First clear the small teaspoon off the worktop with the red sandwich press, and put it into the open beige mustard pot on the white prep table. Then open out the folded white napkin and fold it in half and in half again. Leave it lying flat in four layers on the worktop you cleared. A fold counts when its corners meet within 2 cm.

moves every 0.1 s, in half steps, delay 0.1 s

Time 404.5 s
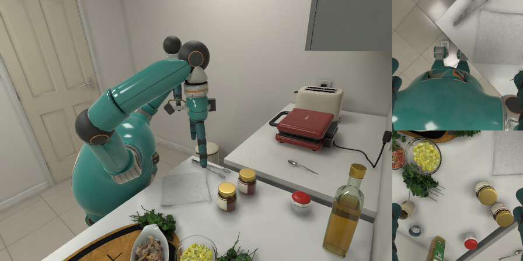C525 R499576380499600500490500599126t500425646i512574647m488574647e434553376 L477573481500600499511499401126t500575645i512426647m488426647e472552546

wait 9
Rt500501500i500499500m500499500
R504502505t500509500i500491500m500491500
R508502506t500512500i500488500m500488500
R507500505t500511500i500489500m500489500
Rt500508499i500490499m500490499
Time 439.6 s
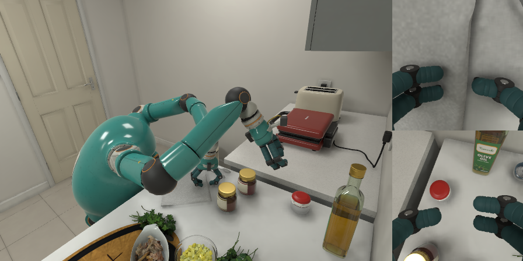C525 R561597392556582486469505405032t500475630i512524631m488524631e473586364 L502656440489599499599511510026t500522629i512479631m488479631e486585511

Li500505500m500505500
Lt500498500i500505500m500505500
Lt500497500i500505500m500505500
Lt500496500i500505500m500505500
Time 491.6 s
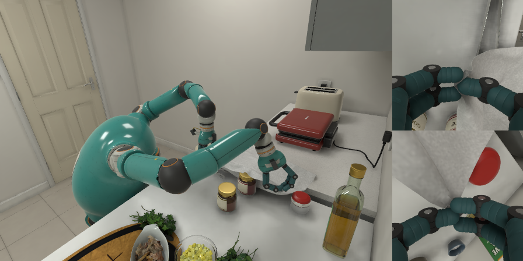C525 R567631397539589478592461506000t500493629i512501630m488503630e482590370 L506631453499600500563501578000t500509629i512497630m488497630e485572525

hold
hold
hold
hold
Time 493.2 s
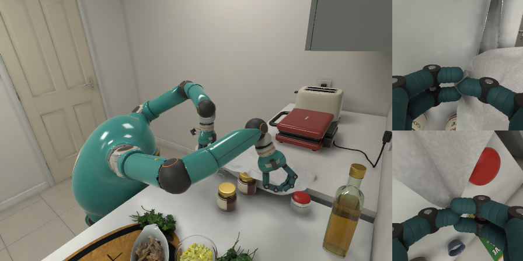C525 R567631397539589478592461506000t500493629i512501630m488503630e482590370 L506631453499600500563501578000t500509629i512497630m488497630e485572525

R483530481506502502500 L483534477
R479536475508502502500 L480542471502500498500
R479536477508504504500 L480540471
R481536479508504504500 L481540475
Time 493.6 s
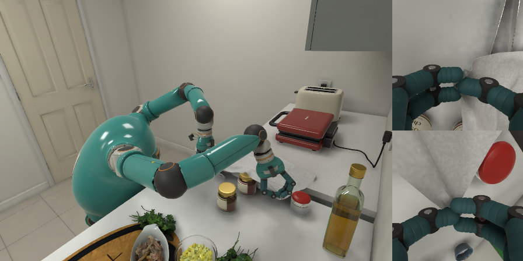C525 R565636394538591481593462504000t500493629i512501630m488503630e479592366 L503637449500600501563500578000t500509629i512497630m488497630e485574521

R485532481508504504500 L483536479
R491518487 L489522485
R496506496
hold
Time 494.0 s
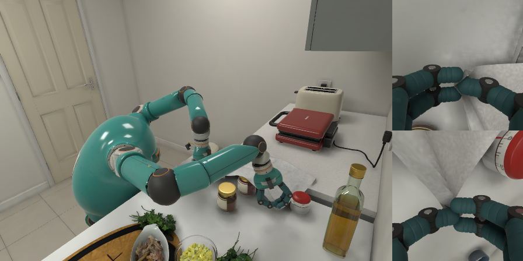C525 R561642390535593485594465499000t500493629i512501630m488503630e475593363 L500645444500600501563499578000t500509629i512497630m488497630e485577517

hold
R500500498
hold
hold
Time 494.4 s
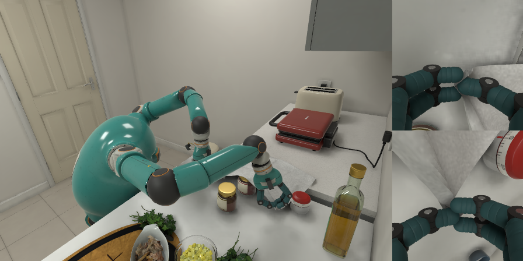C525 R561643390534593485594465499000t500493629i512501630m488503630e475593363 L500644444500600501563499578000t500509629i512497630m488497630e485577517

hold
R506474504498498496500 L504474504498500498500
R512444509496496492500 L509448511496500498500
R515424517495496490500e505476512 L515428519496500498500
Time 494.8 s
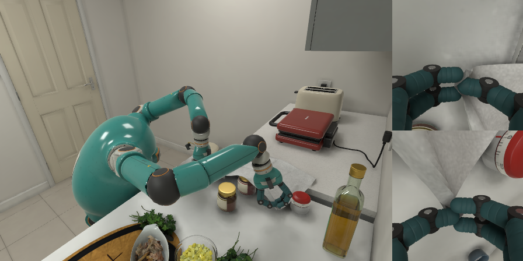C525 R562640390536592484593464500000t500493629i512501630m488503630e475593363 L500642445501600500563499578000t500509629i512497630m488497630e485576517

R519418521495496488500 L521422523496500496500
R528416528495494484500 L526420530494500494500
R534422532495494484500 L530424534494500494500
R538424538497494482500 L536428538494500492500
